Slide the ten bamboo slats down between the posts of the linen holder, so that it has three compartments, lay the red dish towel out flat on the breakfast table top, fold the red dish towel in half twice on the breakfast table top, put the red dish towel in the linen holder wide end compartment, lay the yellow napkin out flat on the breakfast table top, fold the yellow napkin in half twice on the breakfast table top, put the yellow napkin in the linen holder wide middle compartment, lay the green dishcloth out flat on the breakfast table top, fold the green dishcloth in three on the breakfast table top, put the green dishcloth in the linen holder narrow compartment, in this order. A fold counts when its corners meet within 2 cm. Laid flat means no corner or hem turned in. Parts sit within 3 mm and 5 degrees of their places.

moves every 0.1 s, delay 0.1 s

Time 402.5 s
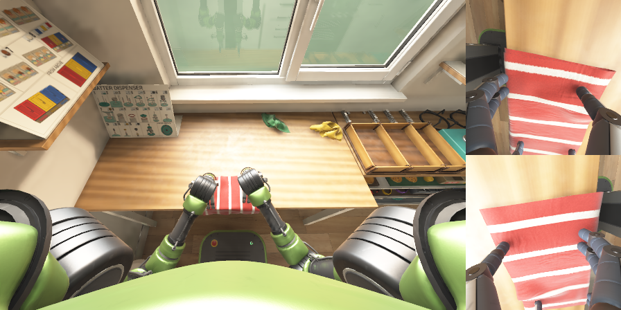C558 R515685318500600493496493400110t500436645i512563646m488562646e560654237 L473685311500600493497507600108t500562646i512437647m488437647e432652226 E500558

R501500524 L499500525t500502500
R501500525t500499500 L499500525
R501500525 L499500526
R502500526t500501500 L500500526t500501499
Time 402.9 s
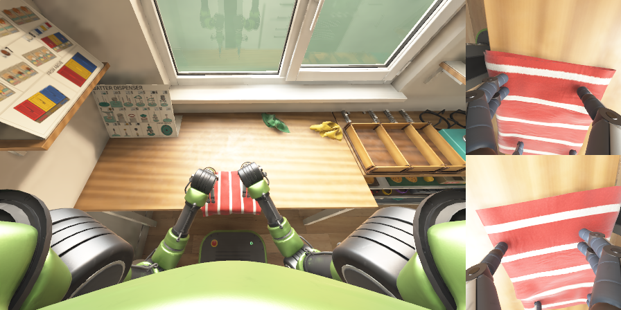C558 R515685325500600493496493400112t500433645i512563646m488562646e557654241 L472685318500600492497508600110t500564646i512437647m488437647e436653231 E500558

R502499525 L500500525
R502500525t500501500 L500500525
R501500524t500501500 L501500524t500501500
R501500524 L501501523
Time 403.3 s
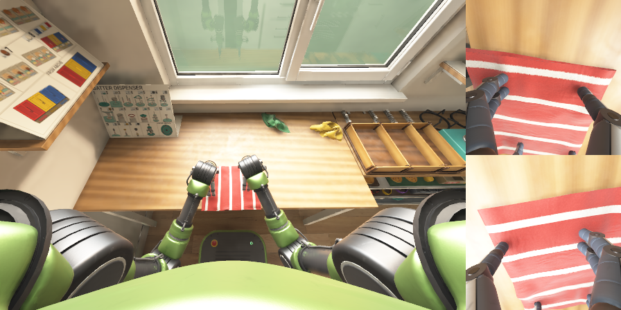C558 R516685333500600493496493400111t500435645i512563646m488562646e553654247 L472685326500600492497508600110t500564645i512437647m488437647e440654238 E500558

R501500524 L501501523
R501500524t500501500 L500501523
R501500522t500500501 L500501522
R500500519t500500501 L500501519
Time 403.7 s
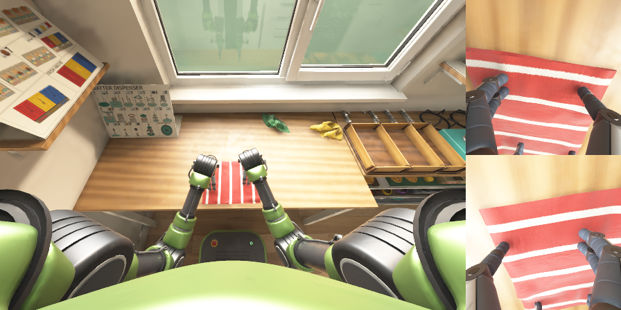C558 R516685340500600493496493400110t500436645i512563646m488562646e550654253 L472685333500600492497508600110t500564645i512437647m488437647e443654244 E500558

R500500514 L500501516
R500500510 L499501512
hold
hold
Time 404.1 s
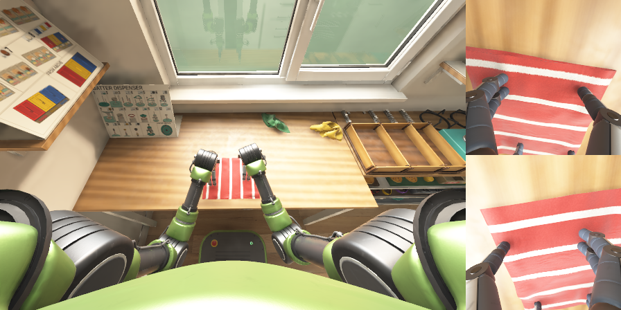C558 R516685346500600493496493400109t500437646i512563646m488562646e549654257 L472685339500600492497508600110t500564645i512437647m488437647e445654249 E500558

Rt500499499
hold
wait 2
R500499499t500499500 L500500499
R500494499e500495501 L500495499e500495501
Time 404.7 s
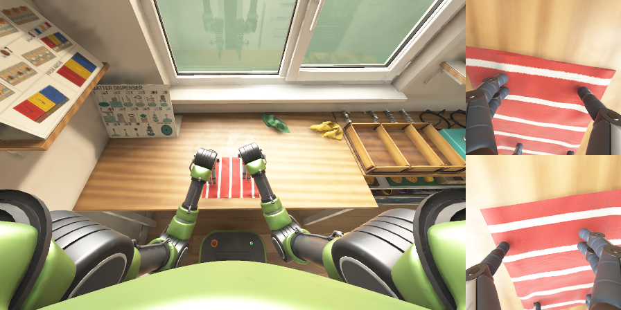C558 R516685347500600493496493400109t500436645i512563646m488562646e548654258 L472685340500600493497507600110t500564645i512437647m488437647e445654249 E500558

R500487499e500487501 L500488499t500500501e500488501
R500478500e500479501 L500479499e500479501
R500471500e499474502 L501471499t500499500e500474501
R500466499t500501500e499472502 L501466499e501472502
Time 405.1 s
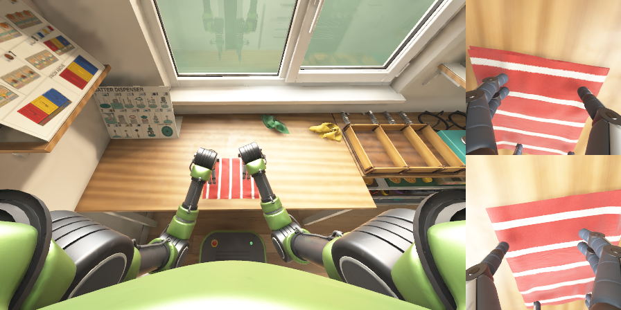C558 R516685347500600492496492400110t500435645i512563646m488562646e548655258 L472685340500600492497508600110t500565646i512437647m488437647e445655249 E500558

R500467499e499471502 L501467499e501472502
R500469499e500471501 L500469499e500472501
R500471499e500471501 L500471499e500471501
R501471499e500471501 L500471499e500471500
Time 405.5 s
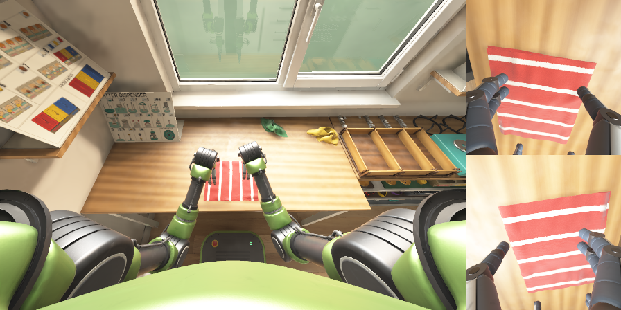C558 R516683347500600493496493400109t500436645i512563646m488562646e548655258 L472684340500600492497508600110t500564646i512437647m488437647e445655250 E500558

R501471499e500471501 L500470499e500471501
R501471499e500471501 L500470499e500471501
R500471499e500471501 L500471499e500471500
R500470499e500471501 L500471499e500471500
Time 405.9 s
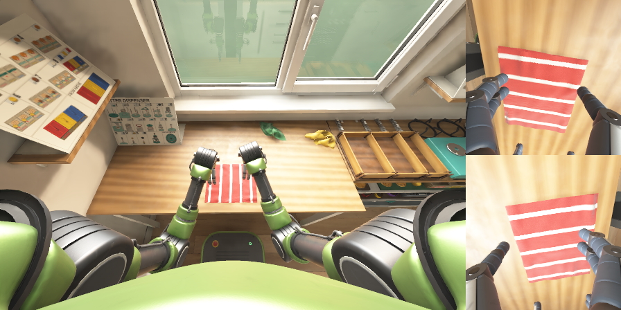C558 R516683347500600492496492400109t500436645i512563646m488562646e548653258 L472684340500600492497508600110t500564646i512437647m488437647e445654250 E500558

R500470499e500471501 L500471499e500471500
R500470499e500471501 L500470499e500471501
R500471499e500471501 L500471499e500471501
R500473499e500471500 L500473499e500471500
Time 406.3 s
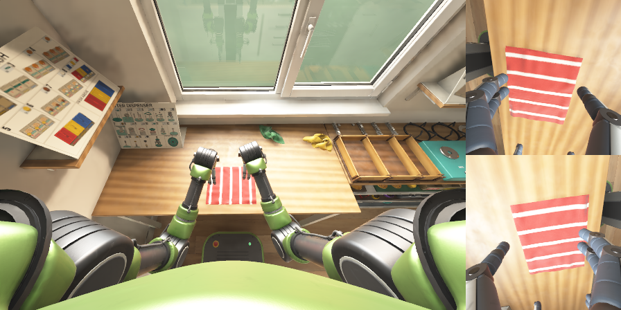C558 R516683347500600492496492400109t500436645i512563646m488562646e548655258 L472684340500600492497508600110t500564646i512437647m488437647e445655250 E500558

R500477499e500471499 L500477499e499471499
R500484499e500478499 L500484499e499478499
hold
hold
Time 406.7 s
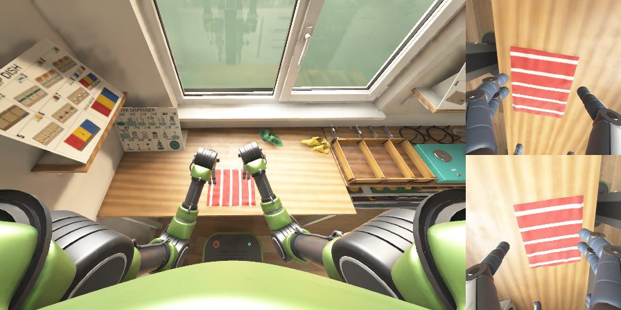C558 R516685347500600492496492400109t500436645i512563646m488562646e548654258 L472685340500600492497508600110t500564646i512437647m488437647e445655250 E500558

hold
hold
R500499499504501500500t500508500i500492500m500492500 L500499498504499500500t500493500i500507500m500508500
R501500499508501499500t500512500i500487500m500487500 L501500496507499501500t500488500i500511500m500512500
R502501498511501498500t500512500i500487500m500487500 L501501494510499502500t500488500i500511500m500512500
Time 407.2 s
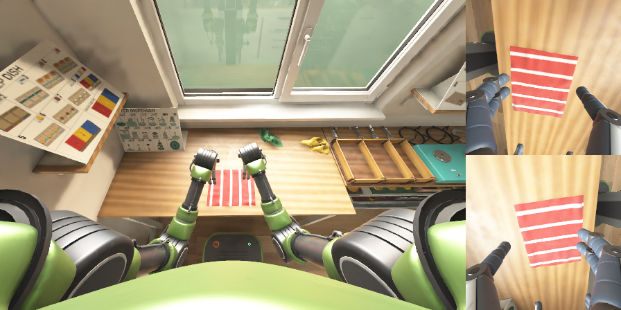C558 R516685347500600494496494400101t500440646i512559646m488558646e549654257 L472685340500600494496506600102t500560646i512441647m488441647e445654249 E500558

R502501498513501498500t500512500i500487500m500487500 L502500493512499502500t500489500i500511500m500512500
R502500498513501498500t500512500i500487500m500487500 L502501493513499502500t500488500i500512500m500512500
R502501499513501498500t500512500i500488500m500488500 L502501493513500502500t500488500i500512500m500512500
R502501500514500498500t500512500i500488500m500488500 L502502493513501502500t500488500i500512500m500512500
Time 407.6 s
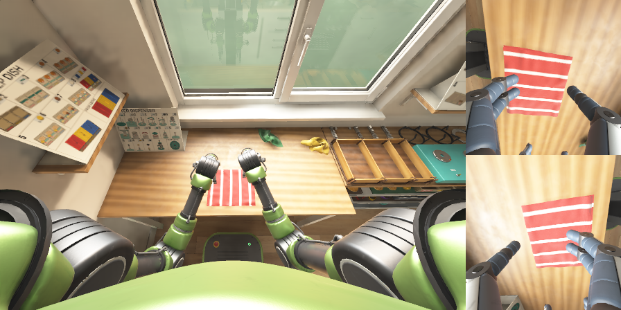C558 R517685347502600507495507400069t500456646i512542646m488542646e551654252 L473686339498600506495494600072t500545646i512455647m488456647e442654242 E500558

R502502500514499498500t500512500i500488500m500488500 L502502494513502502500t500488500i500512500m500512500
R502502499515498498500t500503500i500498500m500498500 L502502493514503503500t500490500i500511500m500510500
R502502499515497498500t500513497i500490498m500490498 L502503493514503503500t500492498i500506499m500506499
R502503499516497497500t500503500i500498500m500498500 L502504492515505503500t500497500i500503500m500503500
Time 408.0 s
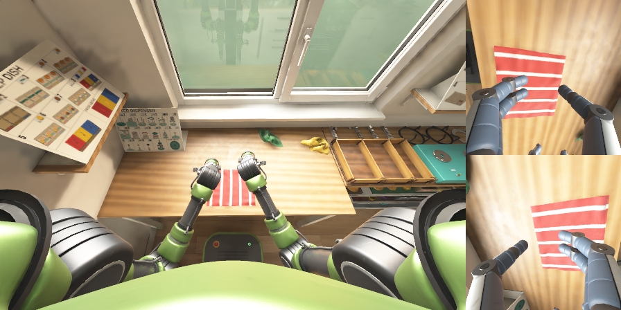C558 R517686348504597522496523403048t500467646i512532646m488532646e554654245 L473687337495598520498480598045t500531646i512469647m488469647e438654235 E500558

R502504500516496497500t500513497i500490498m500490498 L503504492515506503500t500493498i500506499m500505499
R502505500517495497500t500498501i500500501m500500501 L503504492516507503500t500484496i500513498m500512498
R502505500517493497500 L503504492516508502500t500497500i500503500m500502500
R502506500517491496500 L502505492516510502500t500506502i500497501m500497501
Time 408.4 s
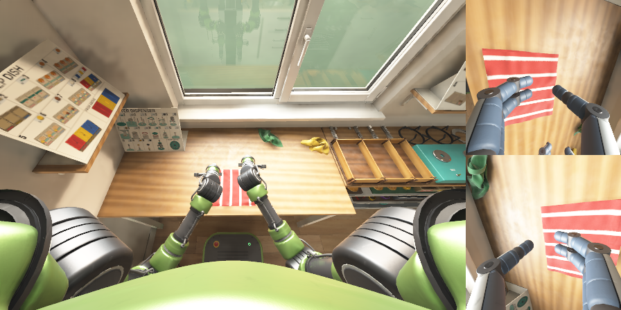C558 R518687349506592539501539408034t500474644i512526646m488526646e558654238 L474688336494593536504464593025t500520643i512478645m488478645e432652227 E500558

R502506500517490496500t500498501 L503506490516512503500
R501506500516489496500 L503506490515513503500t500506501
R500507500515488496500 L504507489515515503500
R499507501515486496500 L505507489514516502500i500499500
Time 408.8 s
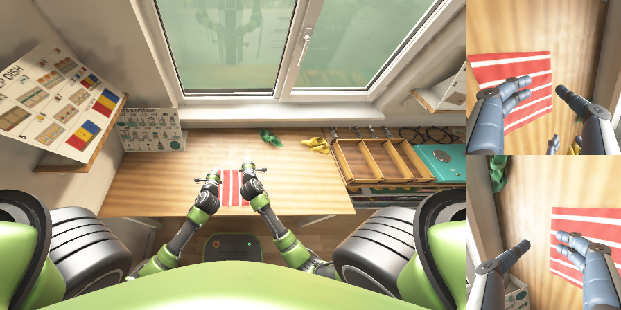C558 R519689349505583555512555417040t500471646i512528646m488527646e563653231 L475690334497585552517449584038t500528645i512473647m488473646e426649219 E500558

R498508501514485496500 L506508489513517502500m500499500
R498509501512484496500 L506508489511517501500
R497509501511483496500 L506508489510518501500
R497509502509482496500 L507509489508518501500
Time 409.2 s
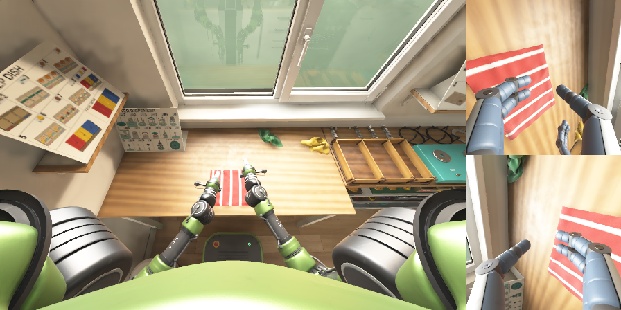C558 R518691351498574567527565429040t500471646i512528646m488528646e565652226 L477692331505577564532439572040t500529645i512472647m488472646e421646213 E500558

R495511502507481495500 L508511489506519502500
R493511502505481495500 L508512489503519503500
R492511502503481495500 L508512490501519503500
R492510503502480495500 L509511490500518503500
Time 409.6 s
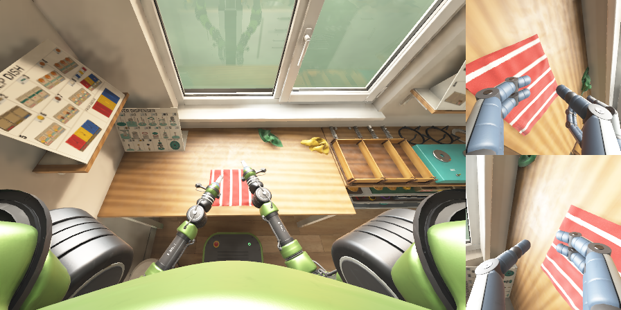C558 R516695351488569571544568442040t500471646i512528646m488528646e564651223 L479695328516573566547435560040t500529645i512472647m488472646e423644207 E500558

R491511503500480494500 L510511490498518503500
R491511504498480493500 L511512490496519504500
R491512504495480492500 L511512492495519505500
R490512504494480492500 L510513492493519506500
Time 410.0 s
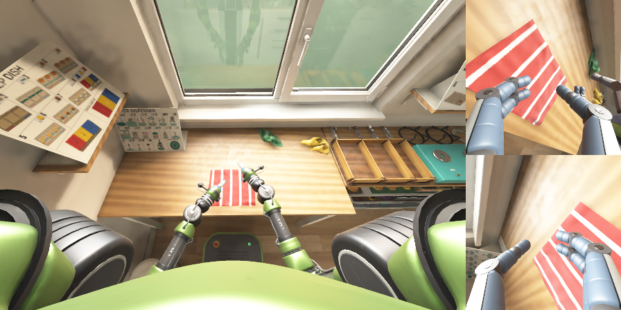C558 R513698352479569569558566452040t500471646i512528646m488528646e560652225 L482698325525575562559438551040t500529645i512472647m488472646e427644205 E500558

R490513504492480491500 L510512493492519507500
R489513504491480490500 L510512493491519508500
R488512504491481490500 L510512493490519508500
R487511504490481489500 L510511494490518509500
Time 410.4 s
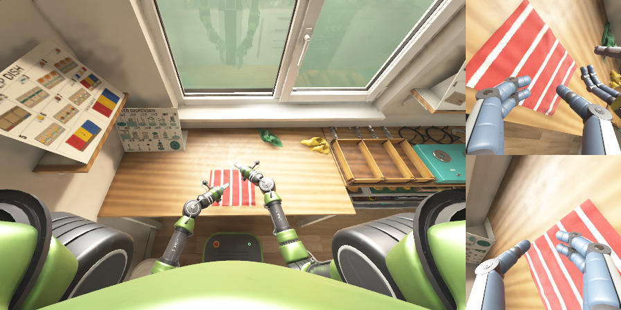C558 R509702354471577557575555464040t500471646i512528646m488528646e557653232 L486703322532582548575447541040t500529645i512472647m488472646e432646207 E500558

R487511503489482489500 L510511494490518510500
R488509503489483488500 L510510494490517511500
R489509503489484488500 L509509494490516512500
R489508504489485488500 L509508494490515512500
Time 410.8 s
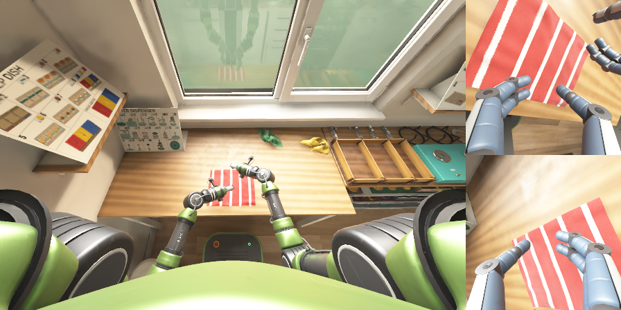C558 R505706354472586542587541474040t500471646i512528646m488528646e555654242 L489706320530590533587460530040t500529645i512472647m488472646e435649214 E500558

R489508503488486487500 L509508495490515512500
R489507503488488487500 L508507496491514512500
R490506502488489487500 L508507496491513512500
R491506502489489488500 L508506496491512512500
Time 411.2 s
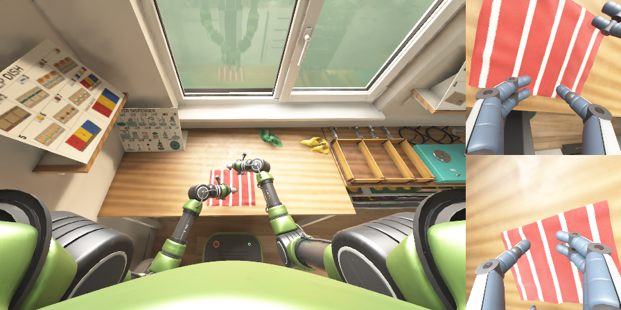C558 R502709355479594527595526484040t500471646i512528646m488528646e552654253 L492709318522596519595475519040t500529645i512472647m488472646e436651222 E500558

R491506502489490488500 L509506496492511512500
R492507502489491488500 L509505496492511512500
R492507502489491488500 L508506496492510512500
R492506502488492488500 L508505496492509512500
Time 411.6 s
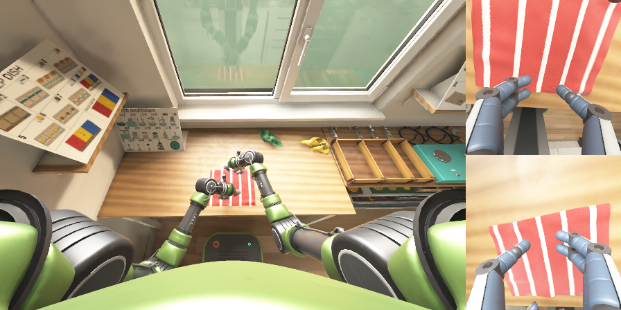C558 R499712356490599513599511492040t500471646i512528646m488528646e548653263 L494712317511599508599489509040t500529645i512472647m488472646e437653230 E500558

R492505502488492488500 L507505496493508512500
R494503501491495491500 L505503497495506509500
hold
L501500498
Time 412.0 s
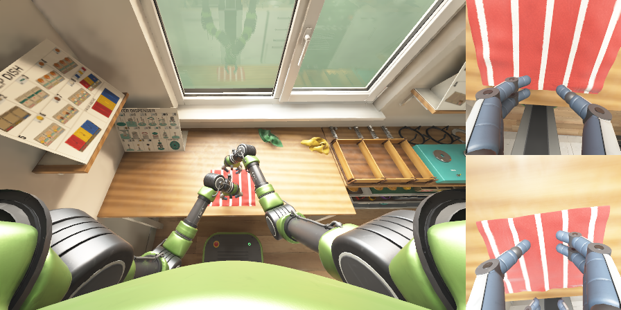C558 R497714356501600501600499499040t500471646i512528646m488528646e544650273 L496713316499600500600501501040t500529645i512472647m488472646e440654238 E500558

hold
hold
hold
R500503500 L500503499
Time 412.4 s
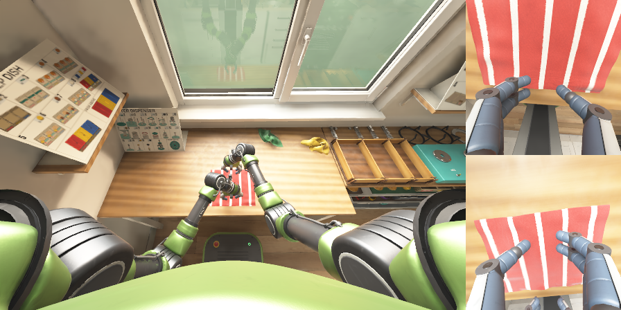C558 R497714356502600500600498499040t500471646i512528646m488528646e543649275 L496713316498600500600502500040t500529645i512472647m488472646e440654239 E500558

R500507500 L500507499
R500511500 L499512499
R500515499 L500516499
R499517499 L500518499
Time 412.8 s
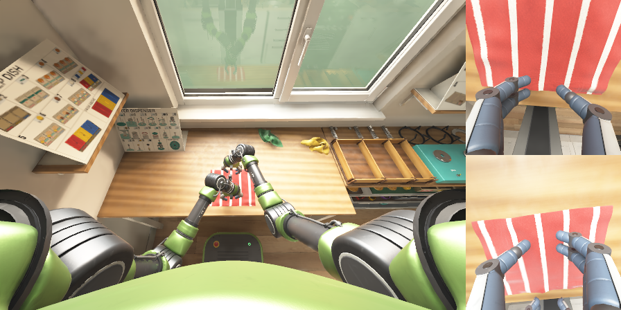C558 R497716356502600500600498499040t500471646i512528646m488528646e543649275 L496716315498600500600502500040t500529645i512472647m488472646e440654239 E500558

R499519498 L500519499
R499518499 L500519500
R499518499 L500519500
R500515499 L500516499
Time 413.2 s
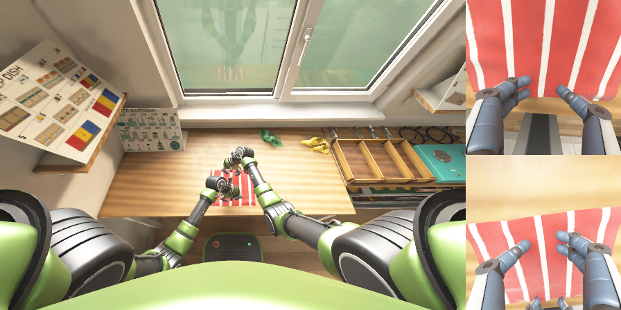C558 R497721356502600500600498499040t500471646i512528646m488528646e543649276 L496721315498600500600502500040t500529645i512472647m488472646e441654239 E500558

R500513499 L500512498
L500507498
hold
hold
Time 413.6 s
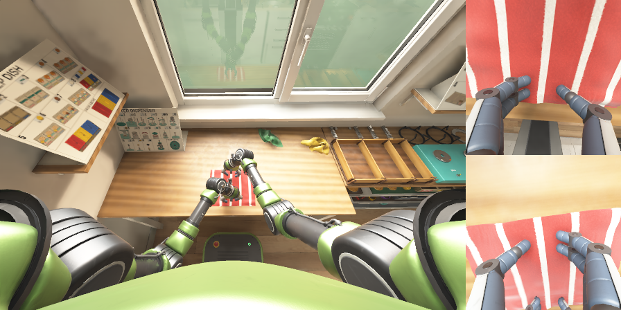C558 R496726356502600500600498499040t500471646i512528646m488528646e542648277 L496726315498600500600502500040t500529645i512472647m488472646e441654240 E500558

hold
Rt500505500i500495500m500495500 Lt500496500i500505500m500505500
hold
Rt500505500i500495500m500495500 Lt500496500i500505500
Rt500506500i500495500m500495500 Lt500496500i500505500m500505500
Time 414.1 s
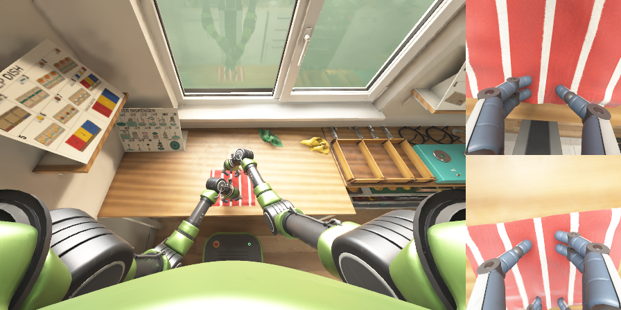C558 R496726356502600500600498499034t500474646i512525647m488525646e542648277 L496726316498600500600502500035t500527645i512475647m488475646e441654240 E500558

Ri500495500m500495500 Lt500496500i500505500m500505500
Rt500506500i500495500m500495500 Lt500496500i500505500
Rt500506500i500495500m500495500 Lt500496500i500505500m500505500
Rt500506500i500495500m500495500 Lt500496500i500505500m500505500
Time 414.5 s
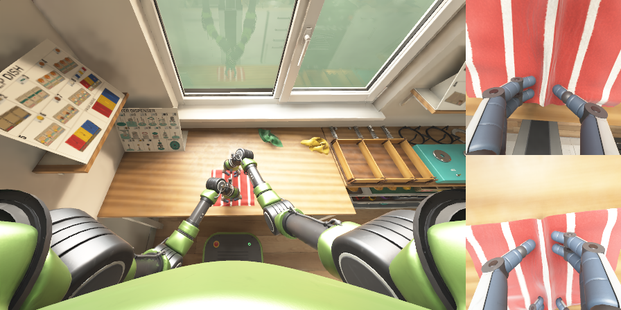C558 R496726356502600500600498499023t500480646i512520647m488520647e542648277 L496726316498600500600502500026t500523645i512480647m488479646e441654240 E500558

Rt500506500i500495500m500495500 Lt500496500i500506500m500505500
Rt500506500i500495500m500495500 Lt500495500i500506500m500505500
Rt500506500i500495500m500495500 Li500506500m500505500
Rt500506500i500495500m500495500 Lt500495500i500506500m500505500
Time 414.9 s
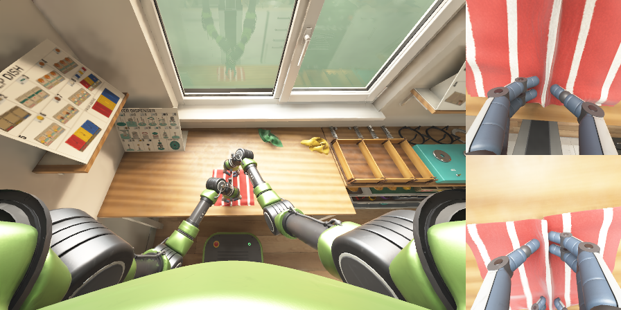C558 R496726356502600500600498499012t500486646i512515647m488515647e542648277 L496726316498600500600502500018t500520645i512485647m488483647e441654240 E500558

Rt500506500i500495500m500495500 Lt500495500i500506499m500505500
Rt500507499i500494500m500494500 Lt500495500i500507499m500506500
Rt500502499i500494500m500494500 Lt500495500i500506500m500506500
Ri500493499m500493499 Lt500495500i500505500m500506500
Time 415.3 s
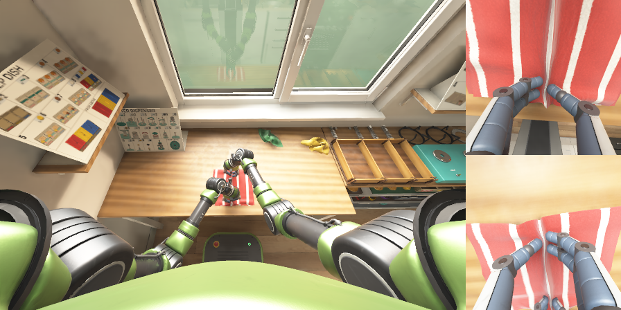C558 R496725356502600500600498499004t500490647i512511647m488511647e542648277 L496726316498600500600502500006t500514646i512492647m488488647e441654240 E500558

Ri500497499m500492499 Lt500495500i500505500m500506500
Rm500492499 Lt500495500i500505500m500507500
Rt500508497i500494498m500495498 Lt500494499i500505499m500502499
Rt500519490i500485493m500487493 Lt500493497i500506497m500506497
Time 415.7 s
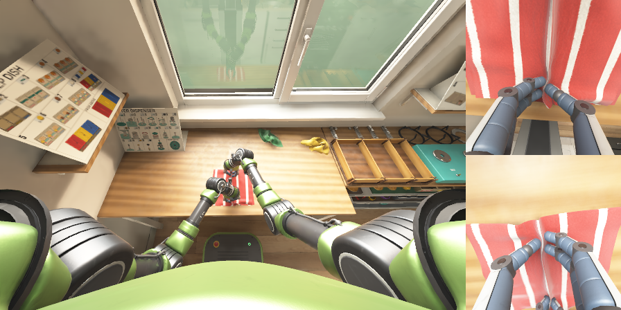C558 R496725356502600500600498499003t500488647i512509648m488507648e542648277 L496725316498600500600502500000t500510646i512495648m488492648e441654240 E500558

R500499500t500529483i500477488m500480488 L500499499t500482491i500516492m500515493
R500495500t500532479i500475486m500476486 L499495499t500473484i500524487m500522489
R500488500t500531480 L500488499t500470481i500527485m500524487
R499481499t500531481 L501482499t500470481i500526485
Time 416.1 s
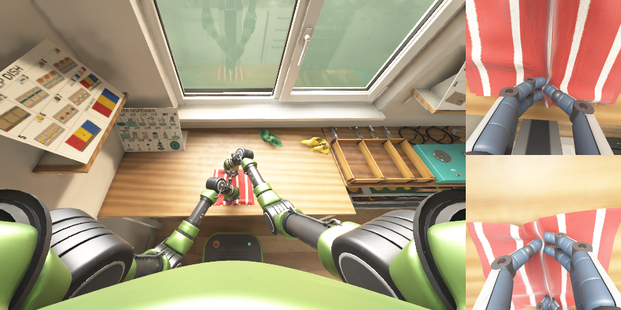C558 R496725356502600500600498499000t500490645i512508646m488506646e542648277 L496725316498600500600502500000t500508646i512497647m488496646e441654240 E500558

R499476499m500477487 L502477499
R499472499 L502474499
R500475499 L501476499
R500479499 L501480499
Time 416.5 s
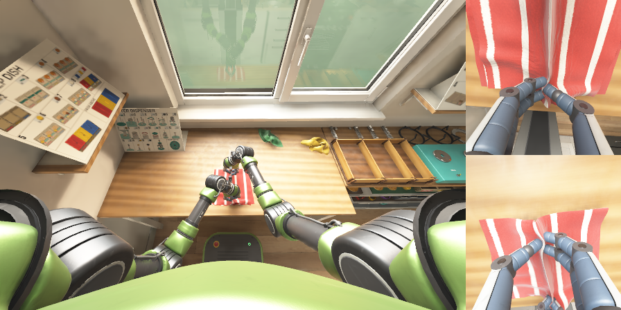C558 R496718356502600501600498499000t500490645i512508646m488506646e543649276 L496718316498600500600502500000t500508646i512497647m488497646e440654239 E500558

R500486498 L500487499
R500492499
hold
hold
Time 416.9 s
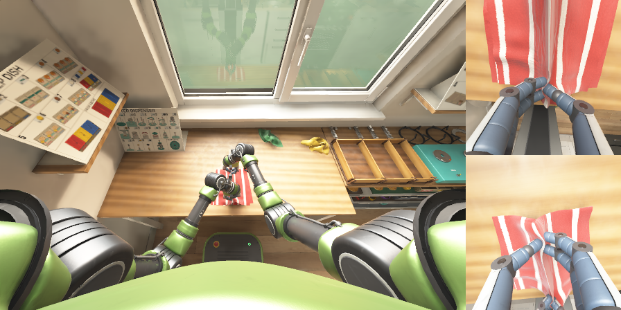C558 R496714356502600500600498499000t500490645i512508646m488506646e543649275 L496714316498600500600502500000t500508646i512497647m488497646e440654239 E500558

hold
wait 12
R500502500 L500502499
R500506500 L500505499
R501511500 L500510499
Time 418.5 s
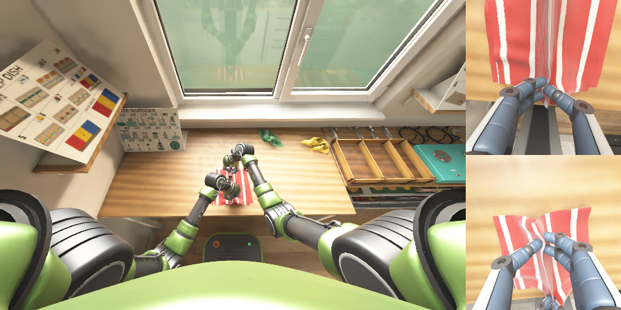C558 R496714356502600500600498499000t500490645i512508646m488506646e543649275 L496714316498600500600502500000t500508646i512497647m488497646e440654239 E500558

R501515500 L500514499
R502517500 L500517498
R501518499 L499518497
R502518499 L499519498
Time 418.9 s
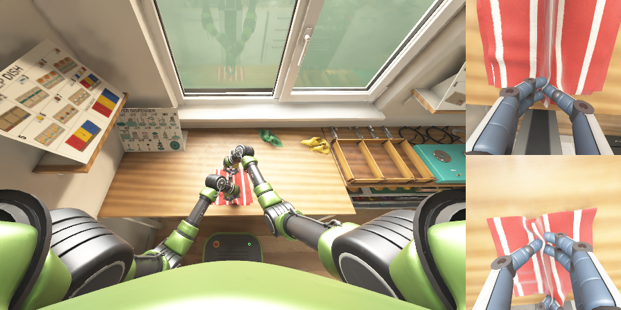C558 R496718356502600500600498499000t500490645i512508646m488506646e543649276 L496718316498600500600502500000t500508646i512497647m488497646e440654239 E500558

R502518499 L499519498
R502516500 L500517500
R501513500 L500514500
Rm500478488 L500510500
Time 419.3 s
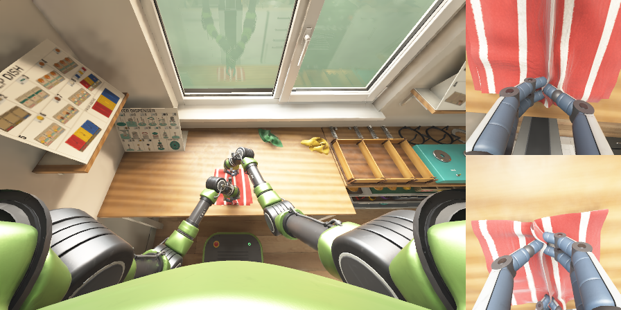C558 R497724356502600500600498499000t500491645i512507646m488505646e542648277 L496724316498600500600502500000t500508645i512497647m488497646e441654240 E500558

Ri500477488
Rt500529482
hold
hold
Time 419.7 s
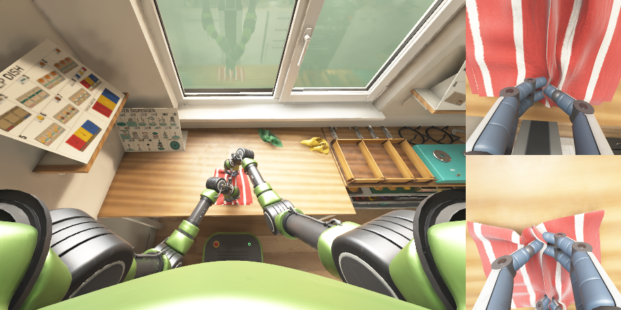C558 R497725357502600501600498499000t500491645i512507646m488506646e542648278 L496725316498600500600502500000t500508645i512497647m488497646e441654241 E500558

R498501496t500524486i500482491m500483491 L501500498t500476485i500520489m500517490
R497498494t500501497i500504499m500505499 L502497498t500499496i500495498m500494499
R497495493t500472502i500530502m500525502 L502493498t500522501i500469501m500472502
R498492495t500462501i500537501m500533502 L501489498t500537501i500463501m500465502
R499490497t500464501i500534500m500530501 L500488498t500536501i500468500m500470501
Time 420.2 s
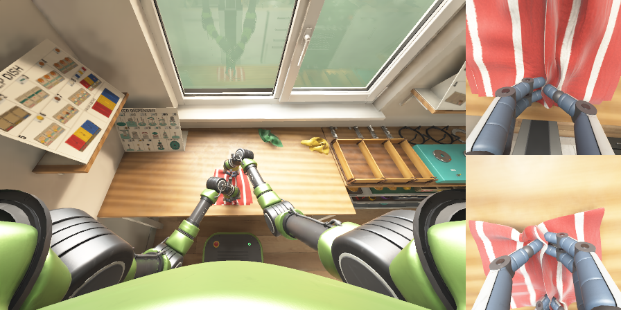C558 R496725355502600501600498499010t500486645i512514646m488512646e542649276 L496725316498600500600502500005t500512644i512490647m488489646e441654240 E500558

R500490498t500482499i500518499m500522499 L500489498i500479498m500478498
Rt500494499i500507499m500512499 Lt500508499
Lm500494499
R500502500 L501502499i500498500m500498500
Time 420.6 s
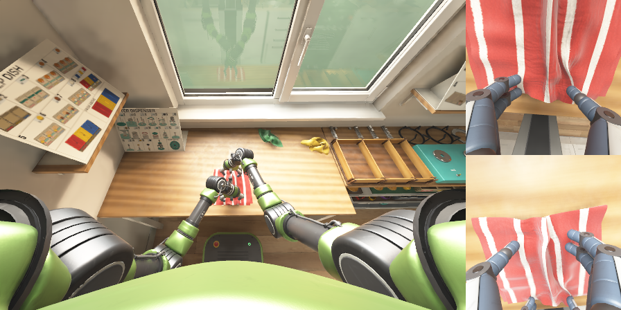C558 R496722355502600501600498499075t500453646i512546647m488544647e543649275 L496721316498600500600502500073t500547645i512456647m488456647e441654239 E500558

R499506500 L501506500
R499509499 L501509499
R499509499 L500509499
R500509499 L500509499
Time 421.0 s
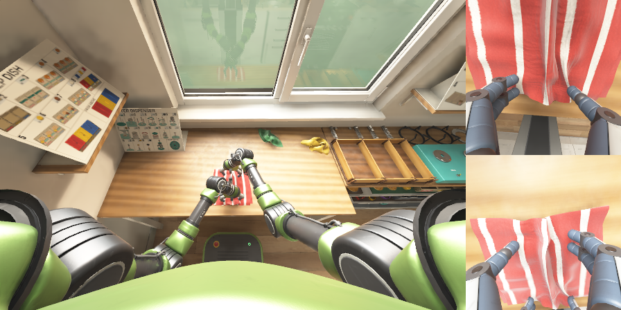C558 R496723355502600500600498499076t500452645i512546647m488546647e542649275 L497723316498600500600502500076t500547645i512454647m488454646e441654240 E500558

R500508499 L500508499
hold
hold
R501502499 L500501499
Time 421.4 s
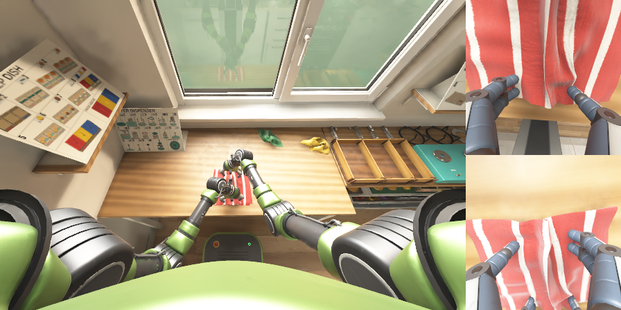C558 R496726355502600500600498499076t500453645i512546647m488546647e542649276 L497725316498600500600502500076t500547645i512454647m488454646e441654240 E500558

hold
hold
Rt500491500i500508500m500509499 Lt500509500i500492500m500492500
Rt500480500i500517500m500520499 Lt500520500i500484500m500483500
Rt500469498i500523500m500531497 Lt500528499i500477500m500475500
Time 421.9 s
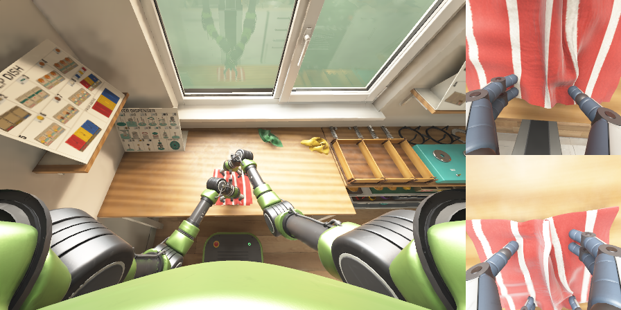C558 R496726355501600500600499499079t500451645i512548647m488548647e542649276 L497726316499600500600501500079t500549645i512452647m488453647e441654240 E500558

Rt500472497i500520500m500524498 Lt500527497i500485500
Rt500481496m500510500 Lt500520495i500489499m500488499
Rt500492497m500500501 Lt500510497m500497500
Rt500501500i500502500m500497502 Lt500502500i500497500
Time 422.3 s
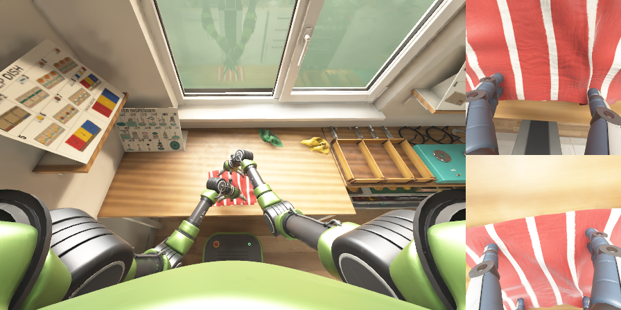C558 R496726355502600500600498499126t500417642i512574647m488577645e542649276 L497726315499600500600501500126t500582642i512429647m488427646e441654240 E500558

Rt500507503 Lt500493503
Rt500508504 Lt500491503
Rt500508503m500499500 Lt500493502
Rt500507503i500499500 Lt500495501
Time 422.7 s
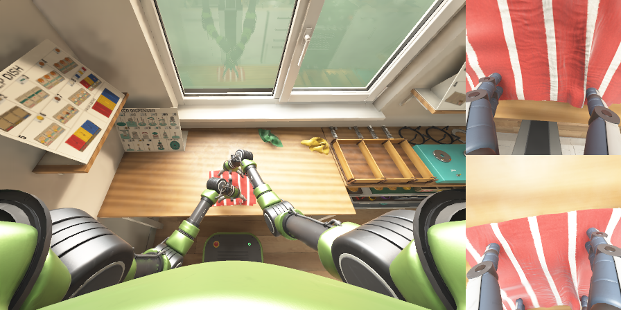C558 R496726355502600501600498499126t500421644i512575647m488575647e542649276 L497726316498600500600502500126t500577645i512427647m488427647e441654240 E500558

Rt500507502
Lt500497501
hold
Lt500498501
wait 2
R501494499 L500493499
R501487499t500503502 L500485499
